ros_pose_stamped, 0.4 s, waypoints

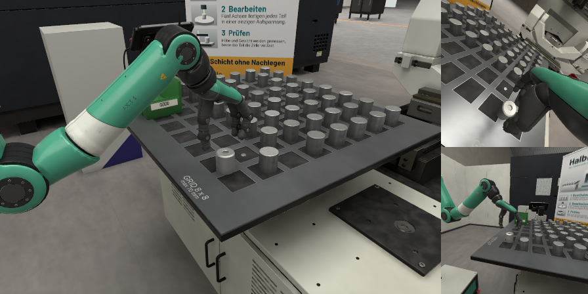R 704 -11 99, -1 0 -100, 99 14 -1, 81, tips 22 7 153, 30 109 155, 6 109 154. Camera 348 -587 439, 46 75 -48, 85 -53 -2
pose: {position: {x: 0.7043, y: -0.0111, z: 0.0991}, orientation: {x: -0.657, y: -0.754, z: 0.002, w: 0.002}}
gripper: {position: 0.0809}
thumb: {thumb_x: 0.0215, thumb_y: 0.0074, thumb_z: 0.1534}
index: {index_x: 0.0296, index_y: 0.1086, index_z: 0.1548}
middle: {middle_x: 0.0060, middle_y: 0.1088, middle_z: 0.1544}

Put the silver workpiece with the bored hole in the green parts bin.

pose: {position: {x: 0.7049, y: -0.0107, z: 0.0553}, orientation: {x: -0.656, y: -0.754, z: 0.002, w: 0.002}}
gripper: {position: 0.0742}
thumb: {thumb_x: 0.0215, thumb_y: 0.0112, thumb_z: 0.1534}
index: {index_x: 0.0296, index_y: 0.1046, index_z: 0.1548}
middle: {middle_x: 0.0060, middle_y: 0.1038, middle_z: 0.1544}
